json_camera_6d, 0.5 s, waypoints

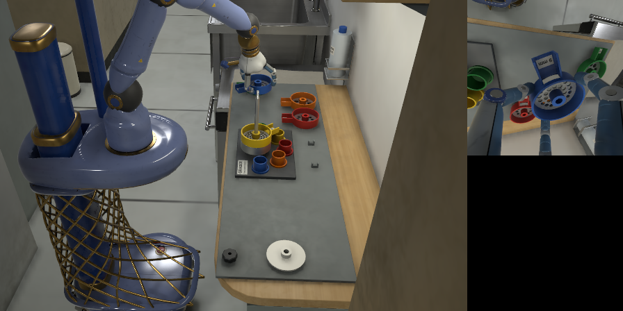R 74 -243 1563, 13 60 79, 42 -75 51, 84, tips 0 -27 146, 53 29 147, -53 31 147. Base. Camera 1742, 0 -80 -60
{"arm": {"position": [0.074, -0.243, 1.563], "rotation": [-0.899, -0.262, 0.352, 0.419, -0.753, 0.508], "gripper": 0.084, "thumb": [0.000, -0.027, 0.146], "index": [0.053, 0.029, 0.147], "middle": [-0.053, 0.031, 0.147]}, "base": [0.000, 0.000, 0.000]}

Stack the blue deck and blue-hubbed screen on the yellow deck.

{"arm": {"position": [0.082, -0.249, 1.421], "rotation": [-0.990, 0.085, -0.115, -0.136, -0.806, 0.576], "gripper": 0.069, "thumb": [0.000, -0.021, 0.143], "index": [0.041, 0.024, 0.147], "middle": [-0.041, 0.025, 0.147]}, "base": [0.000, 0.000, 0.000]}
